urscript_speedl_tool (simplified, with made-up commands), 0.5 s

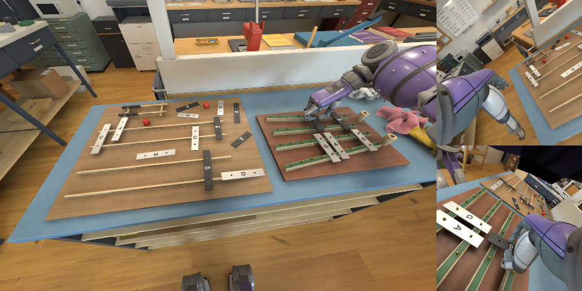R 351 366 406, 0 100 0, -99 0 -14, 10, tips 17 29 107, 18 63 108, 7 45 63, -10 42 56. L -475 149 116, 0 100 0, 14 0 -99, 96, tips 15 12 123, 21 -106 124, 4 -106 125, -13 -107 122. Base. Head -8 52. Camera 412, 0 79 62, 100 0 0

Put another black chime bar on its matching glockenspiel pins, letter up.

right: speedl(in_tool([0.000, 0.000, 0.018, 0.00, 0.00, 0.00]), a=5)
right: rq_move(255)
right: set_thumb([0.000, -0.002, 0.000])
right: set_index([0.000, 0.000, 0.000])
right: set_middle([0.000, 0.000, 0.000])
right: set_ring([0.000, 0.003, -0.001])
left: speedl(in_tool([0.000, 0.000, 0.000, 0.00, 0.00, 0.00]), a=5)
left: rq_move(0)
left: set_thumb([0.000, 0.000, 0.000])
left: set_index([0.000, 0.000, 0.000])
left: set_middle([0.000, 0.000, 0.000])
left: set_ring([0.000, 0.000, 0.000])
set_base([0.000, 0.000, 0.000])
set_head([0.00, 0.00])
